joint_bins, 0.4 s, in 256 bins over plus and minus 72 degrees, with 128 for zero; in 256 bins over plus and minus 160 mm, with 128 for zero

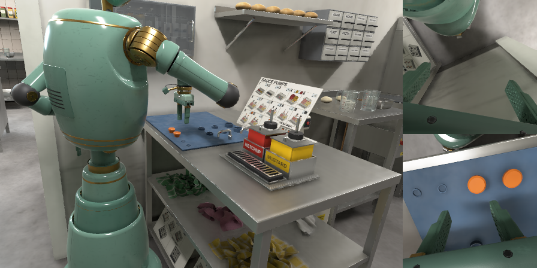R joints 59 36 -73 126 109 -128 145, 337 -122 937, -1 0 -100, 29 96 0, 57. L joints -50 -6 7 124 25 -80 45, 70 263 711, 1 2 -100, -53 85 1, 110. Torso joints 371. Base. Camera -521 -974 1271, 72 62 -32, 66 -75 5

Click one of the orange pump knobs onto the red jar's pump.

123 106 125 110 118 126 108 140 128 128 128 128 128 128 128 255 128 128 128 128
